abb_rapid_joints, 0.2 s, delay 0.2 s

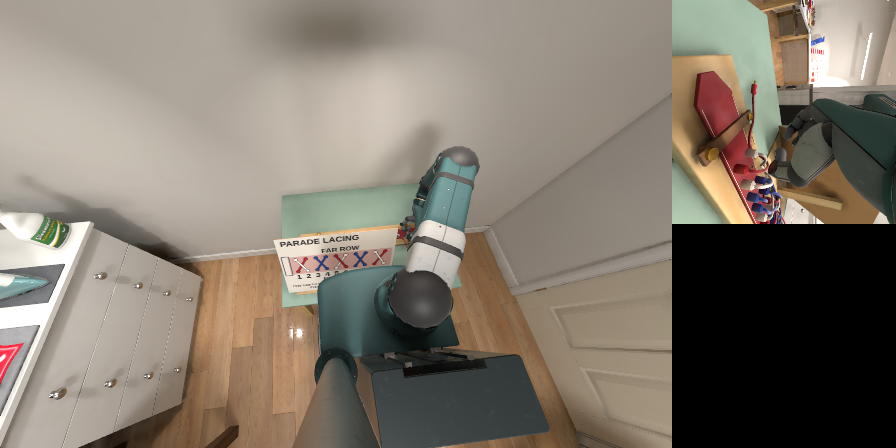R joints 30 82 72 85 129, 375 -163 76, -18 64 -75, -98 -15 10, 8, tips 17 30 106, 18 64 108, 6 44 74. Torso joints 833. Base. Head -6 63. Camera 3 167 965, 45 -4 -89, -10 -100 0
MoveAbsJ [30.0,81.6,71.5,84.6,128.9], vmax, fine, tool0;
g_MoveTo 8.3;
Set_thumb [17.3,30.4,106.3];
Set_index [17.6,63.5,108.1];
Set_middle [6.4,43.8,74.4];
Set_torso [833.4];
Set_base [0.0,0.0,0.0];
Set_head [-5.6,63.1];

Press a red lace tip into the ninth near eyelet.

MoveAbsJ [31.2,70.0,96.3,55.5,161.5], vmax, fine, tool0;
g_MoveTo 8.2;
Set_thumb [17.7,30.3,106.6];
Set_index [17.4,63.5,107.9];
Set_middle [6.4,43.9,74.6];
